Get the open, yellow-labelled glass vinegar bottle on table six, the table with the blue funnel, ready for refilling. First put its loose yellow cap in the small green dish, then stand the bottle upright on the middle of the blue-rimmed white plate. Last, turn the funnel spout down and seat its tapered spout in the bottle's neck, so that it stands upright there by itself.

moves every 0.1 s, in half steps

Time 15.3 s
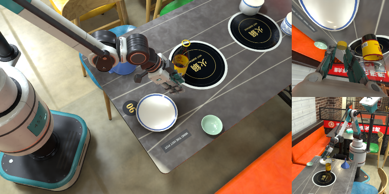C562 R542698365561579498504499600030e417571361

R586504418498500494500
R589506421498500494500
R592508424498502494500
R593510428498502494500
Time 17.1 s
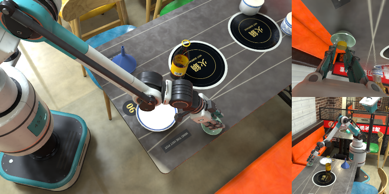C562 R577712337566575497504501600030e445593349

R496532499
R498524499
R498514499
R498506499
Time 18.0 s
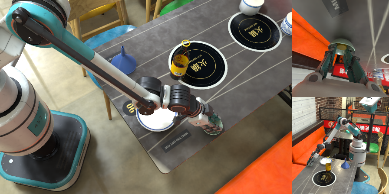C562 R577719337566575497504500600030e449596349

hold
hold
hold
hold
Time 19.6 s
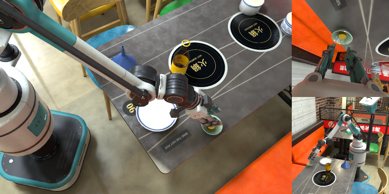C562 R571703338566575497504500600044e438585350

R442468538500498500540
R428472556499496498536
R418476567499494498500
R415480572500494500500
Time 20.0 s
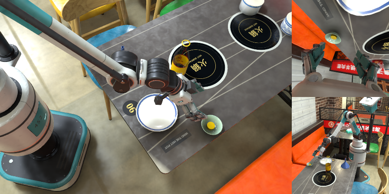C562 R556697350567575499501501600100e426576355

R416484574502494499500
R416488575502492499500
R417488577501492502500
R419490579501492502500
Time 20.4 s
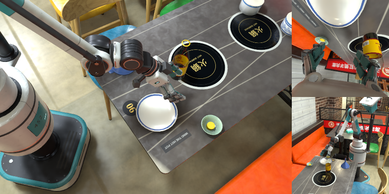C562 R537694367567574502496500600100e413569360

R422492580502492499500
R425492586502492499500
R434494587500492500500
R463500582500492500500
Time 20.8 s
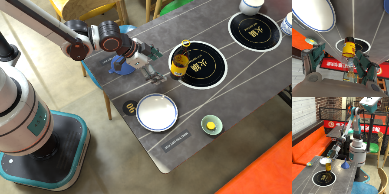C562 R521693386567574506491501600100e403565365

R495506569502494499500
R519510543502496501500
R527506518
R521502503
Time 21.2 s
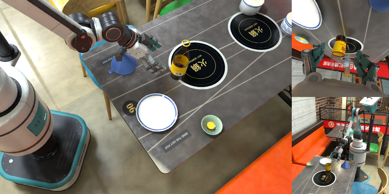C562 R523695396567574508488500599100e407567369

R508498500
hold
R500498500
hold
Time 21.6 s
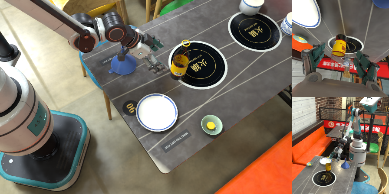C562 R525696396566574508488500599100e408568369

hold
R515500500
R536506503
R557514506
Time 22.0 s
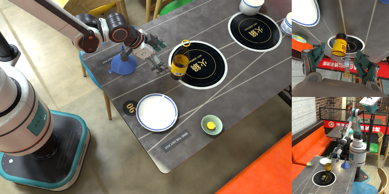C562 R529697397566574508488500599100e412569370

R566514508
R564512506
R553510505499500498500
R536504503
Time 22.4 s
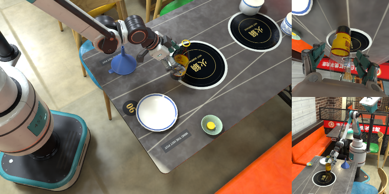C562 R543701399566574508488500599100e422575372

R521500501
R510498499
R504498499
hold
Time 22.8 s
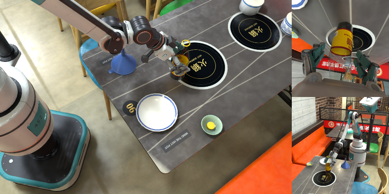C562 R547701399567574508488500599100e425576372

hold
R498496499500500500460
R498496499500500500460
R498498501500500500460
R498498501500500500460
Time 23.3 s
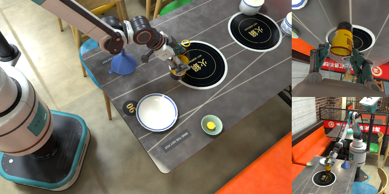C562 R547701399567574508488500599067e425576372

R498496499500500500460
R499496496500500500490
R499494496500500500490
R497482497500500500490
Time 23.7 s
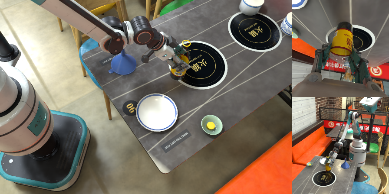C562 R547701399566574509487500599065e425576372

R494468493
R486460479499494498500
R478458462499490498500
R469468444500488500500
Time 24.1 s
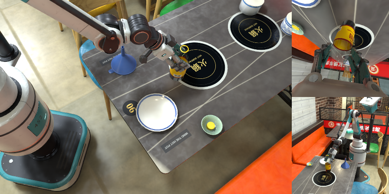C562 R543693393566574512482500598067e418572368

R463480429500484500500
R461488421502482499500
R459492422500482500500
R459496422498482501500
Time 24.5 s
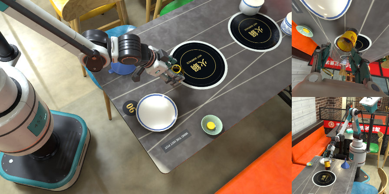C562 R535691376564574521468500595069e411568360

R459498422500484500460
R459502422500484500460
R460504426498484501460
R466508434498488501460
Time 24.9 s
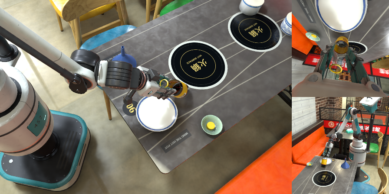C562 R526692360561574529457500590045e408567353

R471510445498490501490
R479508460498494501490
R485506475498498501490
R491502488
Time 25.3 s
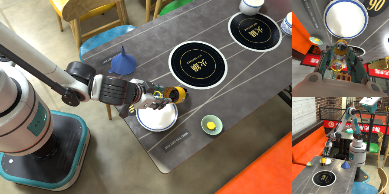C562 R523694352559574532453500588044e408567349

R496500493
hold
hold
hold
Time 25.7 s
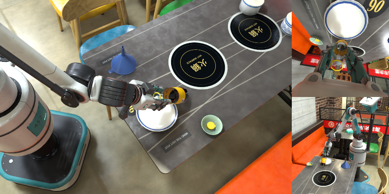C562 R522695352559574532453499588044e408567349

R505490503493502506500
R515482509489502513500
R523478517486500518500
R528476522485500521500
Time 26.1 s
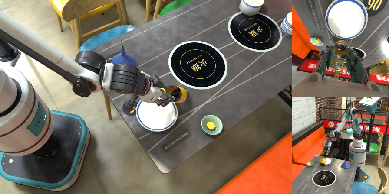C562 R526691354550583525453502588044e407567351

R531476525483500521500
R533478524483500521500
R533480524483500523500
R534482526483500523500
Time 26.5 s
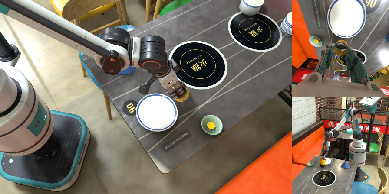C562 R534687360533594512452505588044e411568355

R536484526483500521500
R536486526483500521500
R536490526483500523500
R534492526483500523500
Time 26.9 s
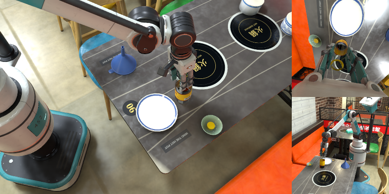C562 R543685366515599498451509587044e422574360

R529494524486500518500
R523496519489500515500
R515498511492500510500
R510498506495500505500
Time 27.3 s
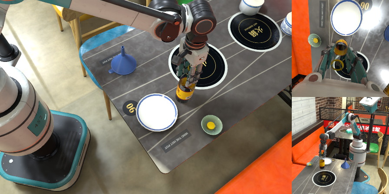C562 R548685370503599490450511586043e432581364

hold
R500498500500500500500
hold
hold
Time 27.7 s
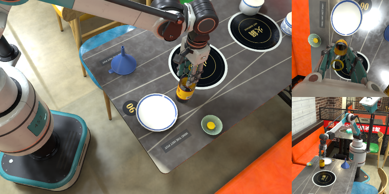C562 R548685371502599489450511586043e434582365

hold
R499500498500500500540
R499500498500500500540
R498500499501500498540
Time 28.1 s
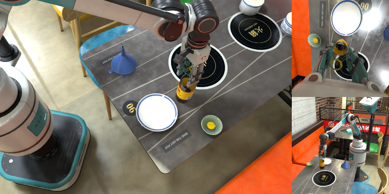C562 R548685371502599489450510586059e434582365

R498498499501500498540
R498494499500500500530
hold
hold
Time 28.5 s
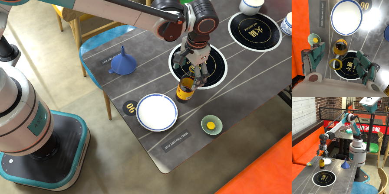C562 R548685371502599489450510586100e434582365

hold
R495502497503500495500
R490508494509500487500
R489512490515500478500
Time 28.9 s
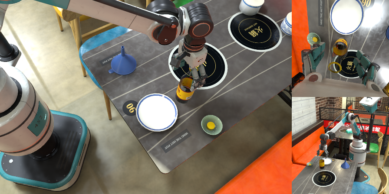C562 R547687370509599494451510586100e432580364

R492516492522500472500
R493518496523500469500
R497516497522500467500
R499516498524500467500
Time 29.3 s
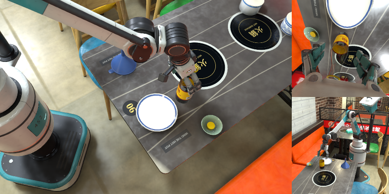C562 R547691369532594511453506588100e424575360

R501516498524500467500
R502518499522500467500
R504520501523500469500
R507524502520500474500
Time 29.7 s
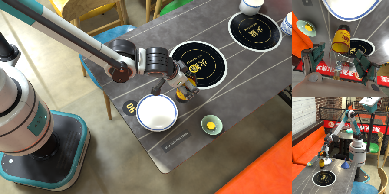C562 R548696370554580526454502589100e423574356

R511532501515500479500
R513532503509500487500
R509524502
R504512501
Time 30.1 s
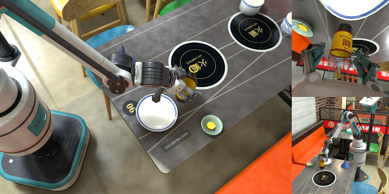C562 R551703370560574531454500589100e430578355

R502504499
R500500500
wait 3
R498496499500500500460
R498496499500500500460
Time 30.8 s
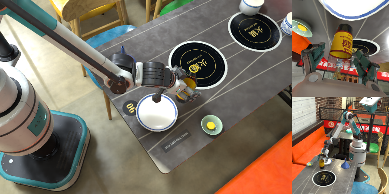C562 R551704371559574530454500589100e430579355

R498498499500500500460
hold
R499496498500500500460
R498496499500498500460
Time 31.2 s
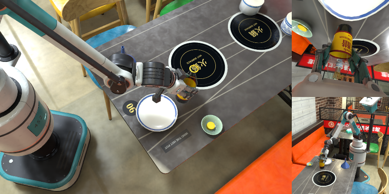C562 R551704371559575530454500589063e431579355

R498496499500500500490
R498496499500500500490
R498496499500500500490
hold
